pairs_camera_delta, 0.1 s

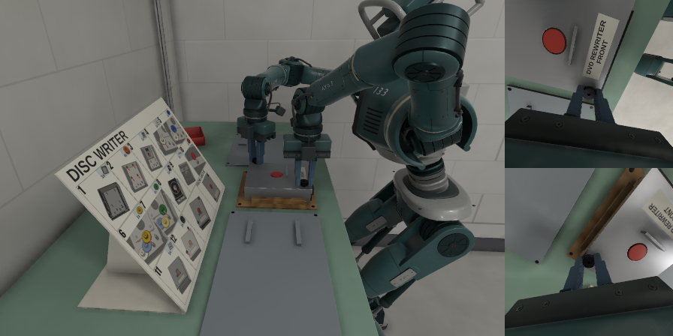R 11 -27 927, 2 90 44, 71 30 -64, 20. L 133 33 803, 2 89 45, 100 0 -4, 21. Base. Camera 448, -1 -89 -45

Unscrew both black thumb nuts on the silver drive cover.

R: position x=+0 y=+0 z=+0 rotation rx=+0.0 ry=-2.6 rz=-1.3 grip=-10 | L: position x=+0 y=+0 z=+0 rotation rx=+0.0 ry=-2.6 rz=-1.3 grip=-10
